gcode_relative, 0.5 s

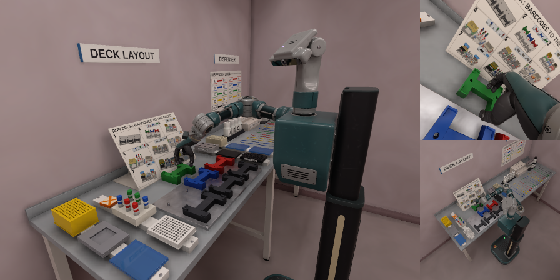R 544 44 81, 0 0 -100, 100 1 0, 53, tips 15 12 124, 24 80 125, 6 80 126, -10 41 63, -21 39 59. Base. Camera -82 761 489, 53 -79 -30, -84 -55 -4

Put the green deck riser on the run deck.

G91 G1 X38.0 Y1.6 Z-9.6 A0.0 B0.0 C0.0 S57.3
M100 (thumb) -0.1 -1.6 -0.1
M100 (index) 0.0 1.5 -0.1
M100 (middle) 0.0 2.7 -0.1
M100 (ring) 0.0 0.0 2.6
